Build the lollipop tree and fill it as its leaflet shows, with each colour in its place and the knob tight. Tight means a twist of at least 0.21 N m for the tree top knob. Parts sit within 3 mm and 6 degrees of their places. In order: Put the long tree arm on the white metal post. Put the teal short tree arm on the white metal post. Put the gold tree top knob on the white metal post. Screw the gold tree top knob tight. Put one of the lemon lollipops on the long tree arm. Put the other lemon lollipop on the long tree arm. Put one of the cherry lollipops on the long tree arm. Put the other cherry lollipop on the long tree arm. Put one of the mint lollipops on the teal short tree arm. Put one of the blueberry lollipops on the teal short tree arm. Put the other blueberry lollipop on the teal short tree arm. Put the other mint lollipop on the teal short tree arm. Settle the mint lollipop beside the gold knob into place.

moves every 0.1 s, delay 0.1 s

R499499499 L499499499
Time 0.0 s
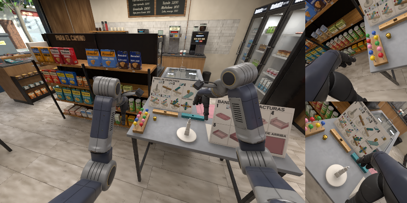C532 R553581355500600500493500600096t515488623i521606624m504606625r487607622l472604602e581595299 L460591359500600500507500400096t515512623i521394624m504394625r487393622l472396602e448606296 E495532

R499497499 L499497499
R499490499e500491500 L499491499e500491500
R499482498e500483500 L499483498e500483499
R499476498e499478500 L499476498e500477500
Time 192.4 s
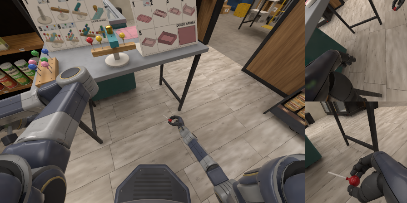C552 R530696351434561543555500584021t516529624i524564625m506566626r490541561l479540555e565632238 L385623305500600499444499417096t515512623i521394624m504394625r487393622l472396602e434565315 E500552

R500479500e500480501 L500479499e500480500
R500480499e500480501 L501480499e501480500
R500481499e499480501 L501481499e501480500
R501483499e497480501 L500483499e500481500
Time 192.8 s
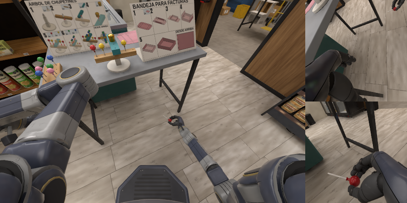C552 R530696351434562543555500584021t515529624i523564625m506566626r490541561l479540555e564631239 L385623305500600499444499417096t515512623i521394624m504394625r487393622l472396602e434563315 E500552

R500486499e495482502 L500486499e500483500
R500488499e497487501 L500489499e500488500
R500492499e500492500 L500492499e501493500
R501495500e501497500 L501495499
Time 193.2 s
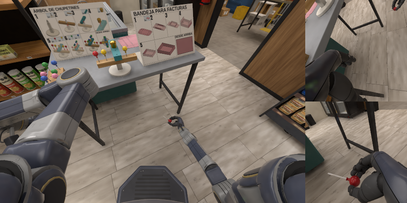C552 R530697351434562543555500584021t515529624i523564625m506566626r490541561l479540555e563632239 L385625305500600499444499417096t515512623i521394624m504394625r487393622l472396602e434564315 E500552

Re501499501
hold
R500499499
hold
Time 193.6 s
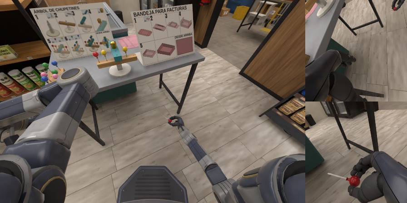C552 R530697351434562543555500584021t515529624i523564625m506566626r490541561l479540555e563632239 L385625305500600499444499417096t515512623i521394624m504394625r487393622l472396602e434564315 E500552

hold
R500498499 L500498499
R500495499e500496500 L500495499e500495500
R501490500e500490501 L500490499e500490500
R500485499e500485501 L500486500e501486500
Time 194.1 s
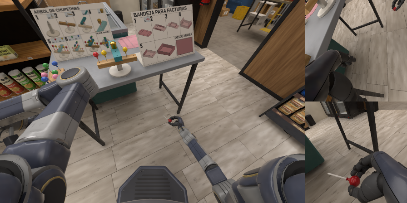C552 R530697351434561543555500584021t515529624i523564625m506566626r490541561l479540555e563632239 L385624305500600499444499417096t515512623i521394624m504394625r487393622l472396602e434564315 E500552

R500481499e500482500 L500482500e501482500
R501477499e502480500 L501478499e501479500
R501474499e505478499 L501474499e501478500
R500475499e504478499 L500474499e501478500
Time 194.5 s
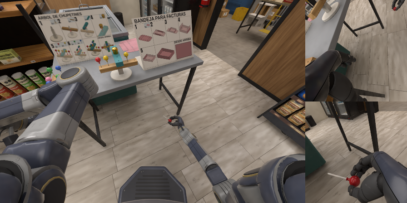C552 R530697351434562543555500584021t515529624i523564625m506566626r490541561l479540555e564633239 L385624305500600499444499417096t515512623i521394624m504394625r487393622l472396602e434565315 E500552

R500476499e502479500 L500476499e500479500
R500478499e501479500 L500478499e500479500
R500479499e501479501 L500479499e501479500
R501478499e501479501 L500479499e501479500
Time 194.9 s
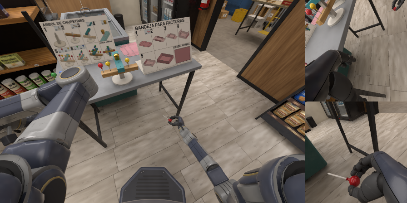C552 R530696351434562543555500584021t515529624i523564625m506566626r490541561l479540555e565632238 L385623305500600499444499417096t515512623i521394624m504394625r487393622l472396602e434564315 E500552

R501479499e499479501 L501479499e501480500
R500479499e499479501 L501479499e501479500
R499478499e500479500 L500478499e501479500
R500478499e500480500 L500479499e500479500
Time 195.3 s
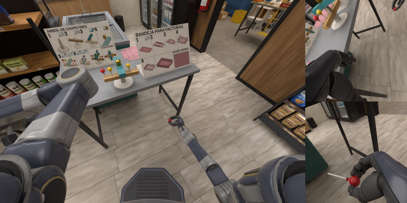C552 R530696351434562543555500584021t515529624i523564625m506566626r490541561l479540555e565632238 L385623305500600499444499417096t515512623i521394624m504394625r487393622l472396602e434565315 E500552

R501480499e500480501 L500480499e500480500
R501479499e500480501 L500479499e501480500
R500478499e501479500 L500478499e501479500
R500479499e500479501 L501479499e501480500
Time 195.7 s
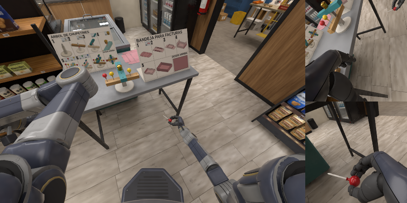C552 R530695351434562543555500584021t515529624i523564625m506566626r490541561l479540555e565631238 L385623305500600499444499417096t515512623i521394624m504394625r487393622l472396602e434563315 E500552

R500479499e500479501 L501480499e501480500
R500478499e501479500 L501478499e501479500
R501478499e501480500 L500478499e501479500
R501480499e500480501 L500480499e500480500
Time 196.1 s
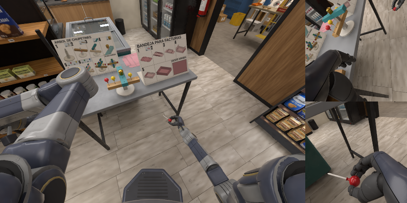C552 R530695351434562543555500584021t515529624i523564625m506566626r490541561l479540555e565632238 L385623305500600499444499417096t515512623i521394624m504394625r487393622l472396602e434564315 E500552

R500480499e499480501 L500480499e500480500
R500479499e500480501 L500479499e501480500
R500479499e500480500 L501480499e501480500
R501480499e500480501 L501480499e501480500
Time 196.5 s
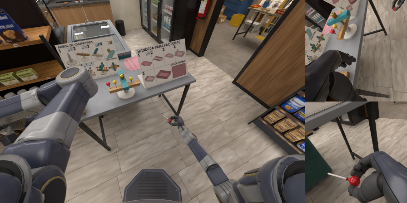C552 R530696351434562543555500584021t515529624i523564625m506566626r490541561l479540555e565631238 L385623305500600499444499417096t515512623i521394624m504394625r487393622l472396602e434563315 E500552

R500482499e498480501 L500482499e501481500
R500486498e495481502 L500486499e500483500
R500490498e496487501 L500491499e500489500
R500495499e499495501 Le501495500
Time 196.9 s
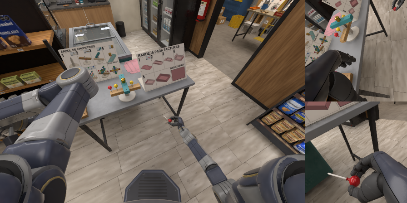C552 R530698351434562543555500584021t515529624i523564625m506566626r490541561l479540555e563632239 L385625305500600499444499417096t515512623i521394624m504394625r487393622l472396602e434564315 E500552

Re501500501 L501498499
hold
hold
hold
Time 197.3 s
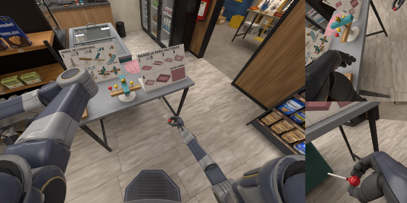C552 R530697351434562543555500584021t515529624i523564625m506566626r490541561l479540555e563632239 L385625305500600499444499417096t515512623i521394624m504394625r487393622l472396602e434564315 E500552

R497495498500498498500
R492491496499495495500
R488486495498492492500
R485483495497489490500
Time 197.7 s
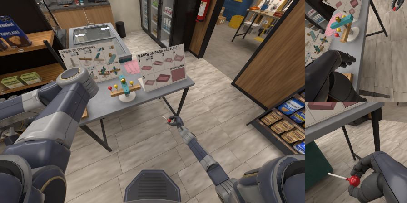C552 R528695350435565539550499586021t515529624i523564625m506566626r490541561l479540555e566631239 L385625305500600499444499417096t515512623i521394624m504394625r487393622l472396602e434564315 E500552

R482482493496487489500
R481481492496487488500
R481480492496486488500
R480480492496486488500
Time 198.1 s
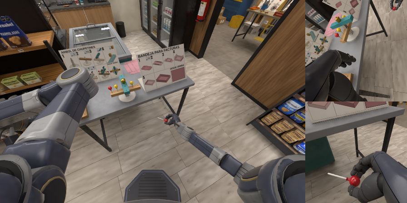C552 R520688347442578523533497594021t515529624i523564625m506566626r490541561l479540555e584623249 L385625305500600499444499417096t515512623i521394624m504394625r487393622l472396602e433564315 E500552

R480480492496486488500
R479481491496486488500
R480481492498486487500
R480482492500486487500
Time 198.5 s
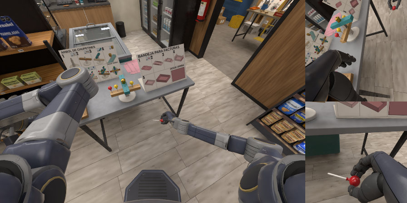C552 R512680343454589507512498599021t515529624i523564625m506566626r490541561l479540555e593608270 L385625305500600499444499417096t515512623i521394624m504394625r487393622l472396602e434564315 E500552

R480483492502487488500
R480483491503487488500
R481483491503486487500
R482483492503486487500
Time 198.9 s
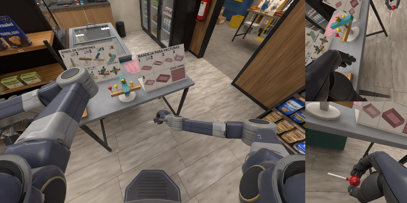C552 R504673340471596502491495599021t515529624i523564625m506566626r490541561l479540555e591598285 L385625305500600499444499417096t515512623i521394624m504394625r487393622l472396602e434564315 E500552

R482483492503487488500
R482484492503487488500
R482484492503487487500
R482484491503486487500
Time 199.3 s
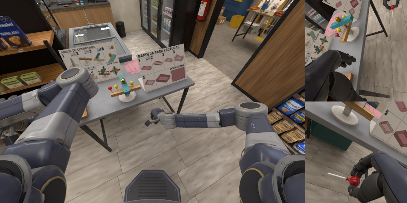C552 R496667336490599502470495595021t515529624i523564625m506566626r490541561l479540555e584589296 L385625305500600499444499417096t515512623i521394624m504394625r487393622l472396602e434564315 E500552

R482484490504486488500e473477522
R481484490505487489500
R481484490506487489500
R482484490508487490500
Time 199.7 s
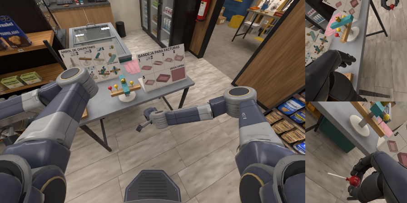C552 R489660333507599508451496587021t515529624i523564625m506566626r490541561l479540555e573579306 L385624305500600499444499417096t515512623i521394624m504394625r487393622l472396602e434564315 E500552

R482483490509487491500
R482484489510487491500e475487509
R483484490510487491500e474485508
R483484490509486491500e474486506
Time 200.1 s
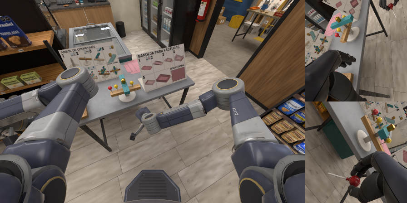C552 R481653329519595524434494575021t515529624i523564625m506566626r490541561l479540555e562574311 L385625305500600499444499417096t515512623i521394624m504394625r487393622l472396602e434564315 E500552

R483485489509486491500e475486505
R484485489510487491500e474486504
R483484489510487492500e475485503
R482484488509487492500
